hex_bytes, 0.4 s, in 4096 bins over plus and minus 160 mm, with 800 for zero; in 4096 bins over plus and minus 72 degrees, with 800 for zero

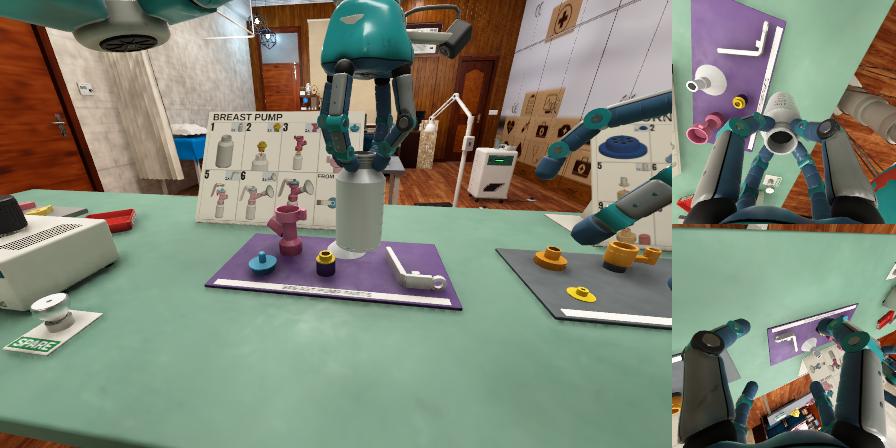R 206 72 180, -38 84 38, -45 -53 72, 95, tips 0 -54 123, 55 0 123, 0 55 123, -55 0 123. L 28 43 278, 0 100 -1, 81 -1 -58, 28, tips 0 18 123, 22 0 123, 0 -23 123, -19 0 123. Base. Head 36 23. Camera 256, 0 39 92, 100 0 0

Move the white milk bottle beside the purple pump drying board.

7616079615648ED9B94328008088018228008018008308027DE80080199DB92ABB801800BBDE5E8008008008008008008008008008008008007FD7FF801800800
